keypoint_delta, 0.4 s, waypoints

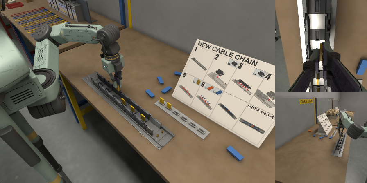R -120 540 651, 1 100 0, 75 -1 66, 4. Base. Camera 643, -2 67 74, 100 4 0

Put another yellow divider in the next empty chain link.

R482510508500499502493500496 B500501500
